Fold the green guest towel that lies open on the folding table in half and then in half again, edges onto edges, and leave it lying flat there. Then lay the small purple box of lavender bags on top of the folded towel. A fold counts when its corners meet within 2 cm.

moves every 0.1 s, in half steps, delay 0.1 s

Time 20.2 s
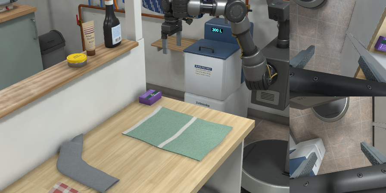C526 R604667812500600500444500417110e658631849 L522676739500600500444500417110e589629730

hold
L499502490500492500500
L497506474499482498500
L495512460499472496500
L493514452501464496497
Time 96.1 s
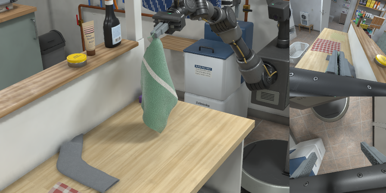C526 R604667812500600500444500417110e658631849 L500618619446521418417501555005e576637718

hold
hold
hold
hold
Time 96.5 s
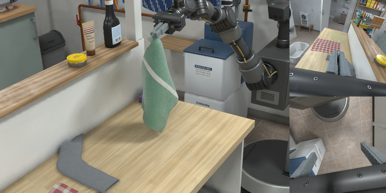C526 R604667812500600500444500417110e658631849 L500618619446521418417501555005e576637718

hold
hold
hold
hold
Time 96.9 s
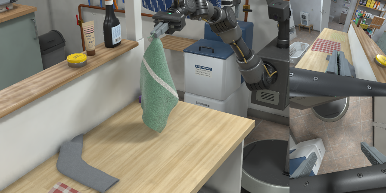C526 R604667812500600500444500417110e658631849 L500618619446521418417501555005e576637718

hold
hold
hold
hold
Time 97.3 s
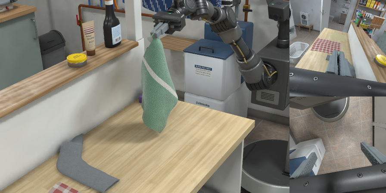C526 R604667812500600500444500417110e658631849 L500618619446521418417501555005e576637718

hold
hold
hold
L477496500499504502500
L454490498499508504500
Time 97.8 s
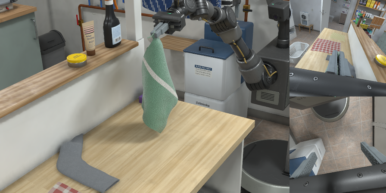C526 R604667812500600500444500417110e658631849 L500618619446521419417501555005e575637717

L439490496497510505500
L441490495497510503500
L463500500504500499500
L491510505511490495500
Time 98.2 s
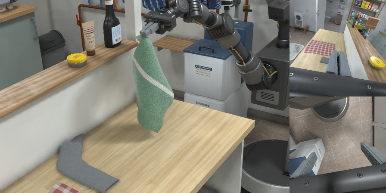C526 R603667811500600500444500417110e658631849 L489616618441519421420500560005e572642708

L517520510518480489500
L532524512520476488500
L541530512522472490500
L542532511521470494500
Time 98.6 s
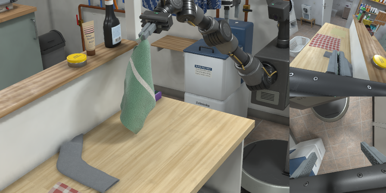C526 R604667812500600500444500417110e658631849 L491620619452531418413499550005e568647703

L542536511520468497500
L541536512518468499500
L541534512519468503500
L541534512519466503500
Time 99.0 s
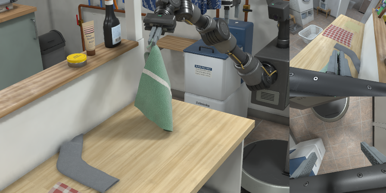C526 R604667812500600500444500417110e658631849 L499627621471544415405495530005e566647707

L541536512519466503500
L539538512519468503500
L541536514518468505500
L543536513519470507500
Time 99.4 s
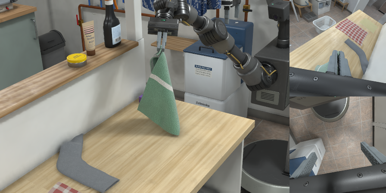C526 R603667812500600500444500417110e658631849 L507635624489555417401490507005e564648709

L544538511519470509500
L544540511522470511500
L542542511520470513500
L542542511520470513500
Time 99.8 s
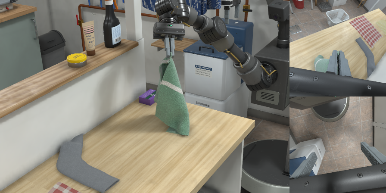C526 R604667812500600500444500417110e658631849 L517644626503567426403483481005e565645713

L543540513520472511500
L543538513520472511500
L538536510518474512500
L532532510515476510500
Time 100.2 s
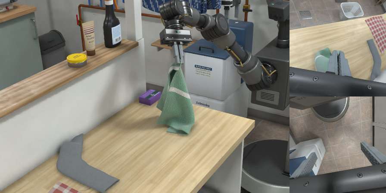C526 R604667812500600500444500417110e658631849 L525652629510577437411478459005e568643715

L521518507510484506500
hold
hold
hold
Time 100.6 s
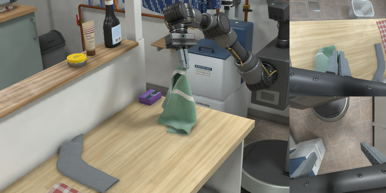C526 R604667812500600500444500417110e658631849 L529656630512581442416478450005e568642715

hold
hold
hold
hold
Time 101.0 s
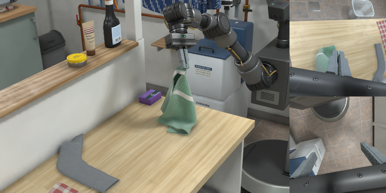C526 R604667812500600500444500417110e658631849 L529655630513581442416478451005e568642715

hold
hold
hold
hold
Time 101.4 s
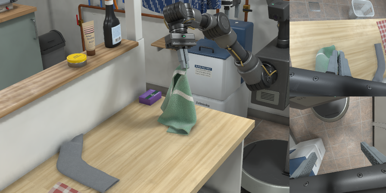C526 R604667812500600500444500417110e658631849 L528655630512581442416478451005e568642715

hold
hold
hold
hold
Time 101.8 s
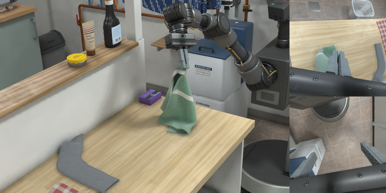C526 R604667812500600500444500417110e658631849 L528655630512581442416478451005e568642715

hold
hold
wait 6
L481500499497500503500
L462500498491500506500
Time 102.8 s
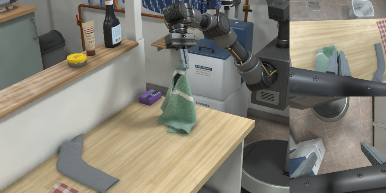C526 R604667812500600500444500417110e658631849 L527655630512580442416477451005e568643715

L451502497488502508500
L449502495488502508500
L451498497488502508500
L451498497486502508500
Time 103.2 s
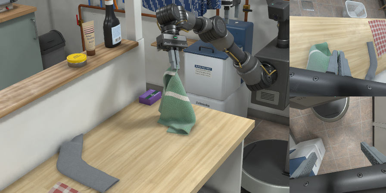C526 R604667812500600500444500417110e658631849 L518656629508576436417470454005e564646714

L449498497486502508500
L449498497488502508500
L449500497488504509500
L451500495486504510500
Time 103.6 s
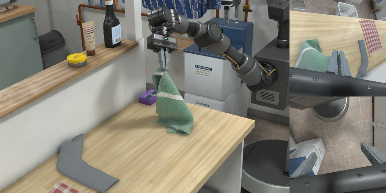C526 R603667812500600500444500417110e658631849 L507656628503570428418460459005e558652712

L453498496486502508500
L458498497489502507500
L473500499493502504500
hold
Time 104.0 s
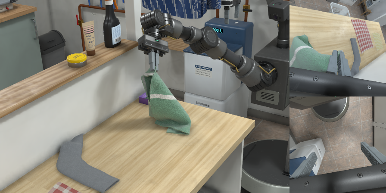C526 R603667812500600500444500417110e658631849 L499656627499564423419454463005e555656710

hold
L502496501
hold
hold
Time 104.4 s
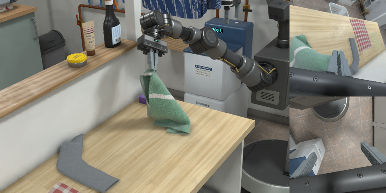C526 R604667812500600500444500417110e658631849 L498655628498563423419453464005e554657710

hold
hold
hold
hold
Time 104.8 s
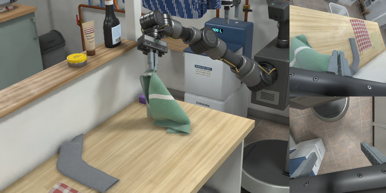C526 R604667812500600500444500417110e658631849 L498655627499563423419454463005e554657710

hold
hold
L501486498494506493500
L503472495488514485500
L502462493484518479500
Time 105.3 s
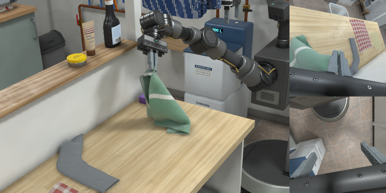C526 R604667812500600500444500417110e658631849 L498655627499562422418454465005e554657710

L502458493484520478500
L500458492483520476500
L500458492483520476500
L502458493481520476500
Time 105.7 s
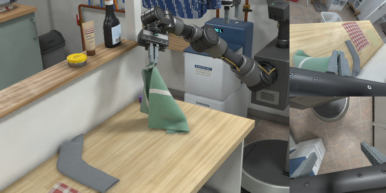C526 R604667812500600500444500417110e658631849 L499646625497553415407467483005e556655712

L502456493482522478500
L501456496482522478500
L496456495482522480500
L492456494480524487500
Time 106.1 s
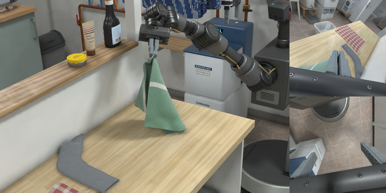C526 R604667812500600500444500417110e658631849 L499637624491542410402483501005e558652715

L488452493479528493500
L484450496479530498500
L483450498479530498500
L482452496479530499500
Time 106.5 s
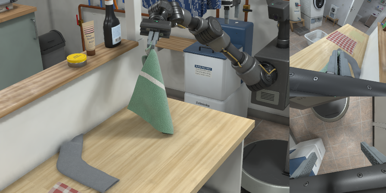C526 R604667812500600500444500417110e658631849 L497629623478531408403489520005e561648719

L481454497479530499500
L482454496479530499500
L481452499479530499500
L474460497478528502500
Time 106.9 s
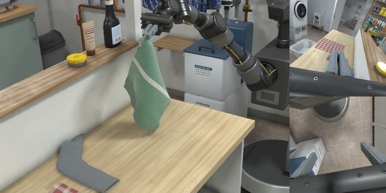C526 R604667812500600500444500417110e658631849 L492618622457517411410496543005e567643719

L464470495477526506500
L448484493476524513500
L440492492478524516500
L442496493479520516500
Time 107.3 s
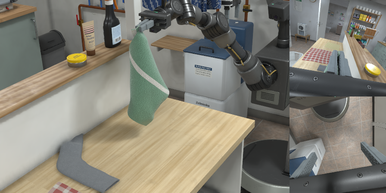C526 R604667812500600500444500417110e658631849 L485613621443503418418499557005e567643717

L453496494483516513500
L473498499489510507500
hold
hold
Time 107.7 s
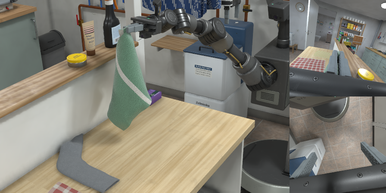C526 R603667811500600500444500417110e658631849 L475612620434488426425500566005e563648712

L502496501
hold
hold
L500500500500502500500
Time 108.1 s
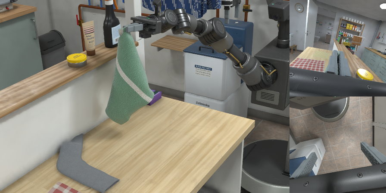C526 R604667812500600500444500417110e658631849 L476612620434488426425500566005e563648712

hold
hold
hold
hold
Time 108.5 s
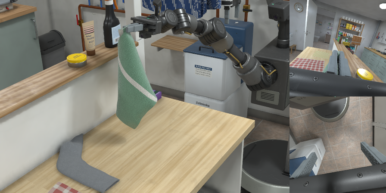C526 R604667812500600500444500417110e658631849 L476612620434488426426500567005e563647712

hold
hold
hold
hold
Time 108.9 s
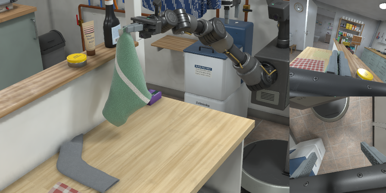C526 R604667812500600500444500417110e658631849 L476612620434488426426500567005e563647712

hold
hold
hold
hold
